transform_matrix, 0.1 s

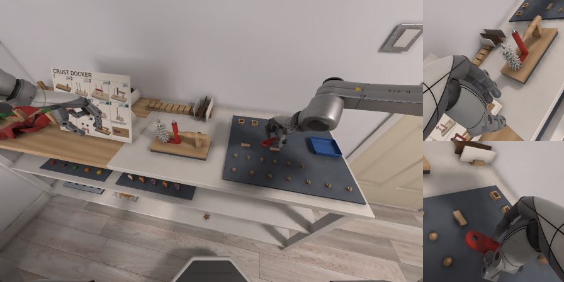R 566 -245 89, 1 1 -100, 96 28 1, 11, tips 17 32 123, 19 69 124, 7 49 68, -11 46 61. L 511 406 204, 0 0 -100, -78 62 0, 30, tips 15 -28 135, 26 -74 136, 7 -74 135, -11 -44 71. Base. Head 0 46. Camera 135 1 531, 70 0 -72, 0 -100 0
right matrix: -0.277 0.961 0.006 0.566 0.961 0.277 0.009 -0.245 0.007 0.009 -1.000 0.089; gripper: 0.011; thumb: 0.017 0.032 0.123; index: 0.019 0.069 0.124; middle: 0.007 0.049 0.068; ring: -0.011 0.046 0.061
left matrix: -0.624 -0.782 0.001 0.511 -0.782 0.624 -0.002 0.406 0.001 -0.002 -1.000 0.204; gripper: 0.030; thumb: 0.015 -0.028 0.135; index: 0.026 -0.074 0.136; middle: 0.007 -0.074 0.135; ring: -0.011 -0.044 0.071
base: 0.000 0.000 0.000
head: 0.002 0.797

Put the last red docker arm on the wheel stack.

right matrix: -0.209 0.978 0.013 0.571 0.978 0.208 0.013 -0.207 0.010 0.016 -1.000 0.103; gripper: 0.000; thumb: 0.017 0.040 0.120; index: 0.019 0.061 0.120
left matrix: -0.624 -0.782 0.001 0.511 -0.782 0.624 -0.003 0.406 0.002 -0.003 -1.000 0.204
head: 0.003 0.797
